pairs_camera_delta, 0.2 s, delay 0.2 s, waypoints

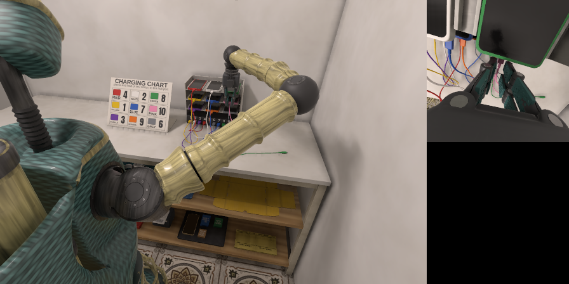R 85 -210 1176, -2 83 56, 98 12 -14, 16. Base. Camera 1392, 3 -84 -54

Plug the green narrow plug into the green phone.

position x=+12 y=+4 z=-41 rotation rx=+0.1 ry=+0.0 rz=-0.1 grip=+32 | base forward=+1 left=+0 turn_left=+0.0
